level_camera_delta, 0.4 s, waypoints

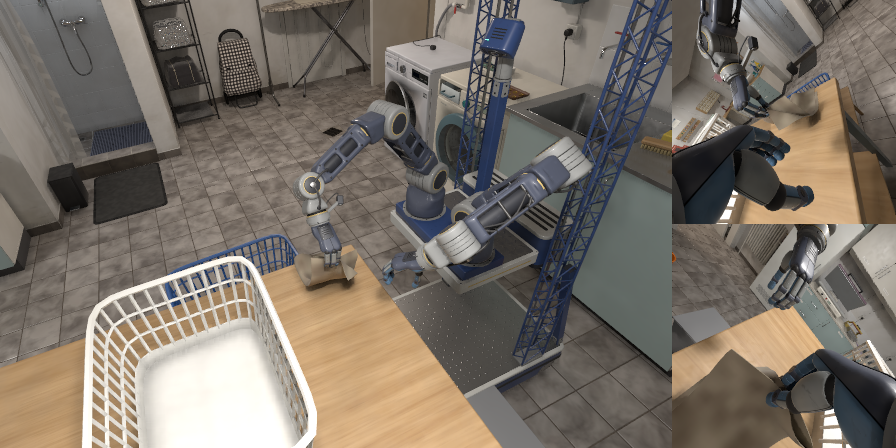R -57 800 830, 0 100 0, 42 0 -91, 0, tips 12 32 106, 16 44 106, 2 41 107, -11 39 102. L 120 792 744, -8 100 4, 90 9 -43, 48, tips 13 -9 105, 18 -69 106, 4 -69 106, -10 -70 102. Camera 1825, -4 63 78, 100 6 0

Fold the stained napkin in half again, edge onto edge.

R490440530500500500501t503519492i501487495m502493496r500500500 L499500500500500500501t500500500i500500500m500500500r500500500
